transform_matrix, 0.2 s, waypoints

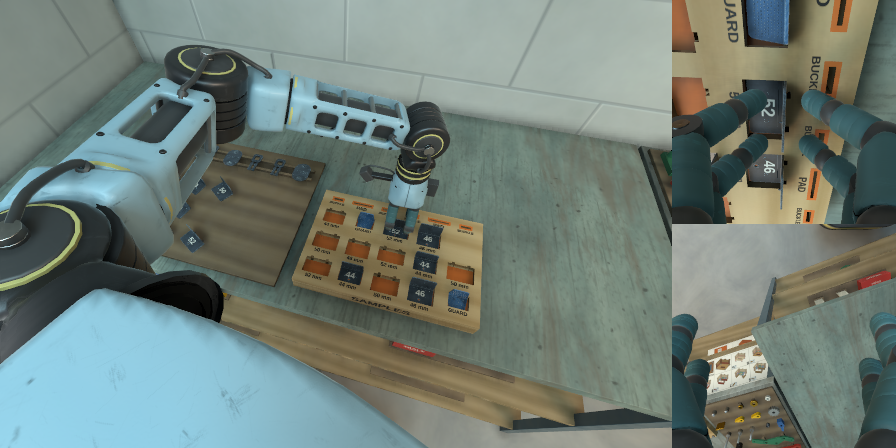R 333 -371 323, 0 0 -100, 0 100 0, 112, tips 19 -66 131, 19 66 131, -19 66 131, -19 -66 131. L 495 158 56, -3 -1 -100, 93 36 -3, 22, tips 18 19 131, 19 -19 131, -19 -20 131, -19 19 131. Base. Head 36 56. Camera 111 41 600, 45 33 -83, 59 -81 0
right matrix: -1.000 0.000 -0.002 0.333 0.000 1.000 -0.001 -0.371 0.002 -0.001 -1.000 0.323; gripper: 0.112; thumb: 0.019 -0.066 0.131; index: 0.019 0.066 0.131; middle: -0.019 0.066 0.131; ring: -0.019 -0.066 0.131
left matrix: -0.359 0.933 -0.031 0.495 0.933 0.359 -0.014 0.158 -0.002 -0.034 -0.999 0.056; gripper: 0.022; thumb: 0.018 0.019 0.131; index: 0.019 -0.019 0.131; middle: -0.019 -0.020 0.131; ring: -0.019 0.019 0.131
base: 0.000 0.000 0.000
head: 0.628 0.976

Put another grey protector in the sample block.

right matrix: -1.000 0.000 -0.002 0.333 0.000 1.000 -0.002 -0.371 0.002 -0.002 -1.000 0.323
left matrix: -0.359 0.933 -0.030 0.494 0.933 0.359 -0.014 0.158 -0.002 -0.033 -0.999 0.071; gripper: 0.024; thumb: 0.018 0.020 0.131; ring: -0.019 0.020 0.131
head: 0.619 0.975
